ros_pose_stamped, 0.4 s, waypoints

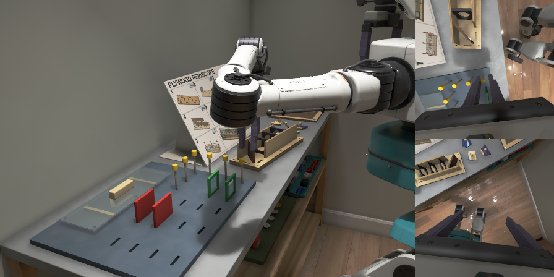R 336 -163 295, 0 0 -100, 0 -100 0, 128. L 320 359 124, 1 0 -100, -84 -54 -1, 23. Base. Camera -464 907 483, 83 -45 -34, -48 -88 -2
right_pose: {position: {x: 0.3359, y: -0.1626, z: 0.2952}, orientation: {x: -1.000, y: 0.000, z: 0.000, w: 0.001}}
right_gripper: {position: 0.1280}
left_pose: {position: {x: 0.3196, y: 0.3592, z: 0.1237}, orientation: {x: -0.878, y: 0.478, z: -0.003, w: 0.002}}
left_gripper: {position: 0.0229}
base: {forward: 0.0000, left: 0.0000, turn_left: 0.000}

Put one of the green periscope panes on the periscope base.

right_pose: {position: {x: 0.3352, y: -0.1632, z: 0.2959}, orientation: {x: -1.000, y: 0.000, z: 0.000, w: 0.001}}
left_pose: {position: {x: 0.2775, y: 0.4279, z: 0.1187}, orientation: {x: -0.886, y: 0.464, z: -0.001, w: 0.002}}
base: {forward: 0.0001, left: 0.0001, turn_left: 0.000}
